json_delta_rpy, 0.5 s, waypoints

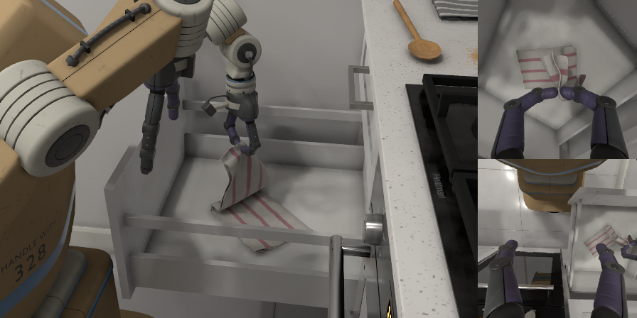R 327 44 834, -12 0 -99, 0 100 0, 126, tips 0 -74 146, 0 74 147. L 400 368 607, 3 -2 -100, -66 75 -3, 0, tips 0 10 130, 0 -7 130. Camera 543 -623 1245, -13 83 -55, 99 15 0

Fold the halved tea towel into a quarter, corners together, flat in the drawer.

{"right": {"position": {"x": 0.0, "y": 0.0, "z": 0.2}, "rotation": {"roll": 0.0, "pitch": -0.1, "yaw": 0.0}}, "left": {"position": {"x": -52.8, "y": 58.1, "z": 21.9}, "rotation": {"roll": 1.7, "pitch": 1.4, "yaw": 0.0}, "thumb": {"thumb_x": 0.0, "thumb_y": -5.2, "thumb_z": -3.1}, "index": {"index_x": 0.0, "index_y": 7.6, "index_z": -4.1}}}
